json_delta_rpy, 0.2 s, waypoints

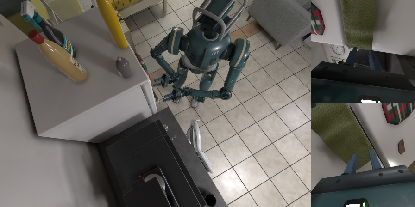R 315 -295 148, 62 -64 45, -54 7 84, 36. L 407 -189 110, 63 -70 34, 40 -9 -91, 36. Camera 785 -69 1215, -27 -16 -95, -29 95 -7

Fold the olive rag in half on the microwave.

{"right": {"position": {"x": -8.8, "y": -8.7, "z": -41.2}, "rotation": {"roll": -8.1, "pitch": 9.8, "yaw": -4.8}}, "left": {"position": {"x": -6.2, "y": -14.1, "z": -21.5}, "rotation": {"roll": -7.8, "pitch": 5.8, "yaw": 2.4}}}
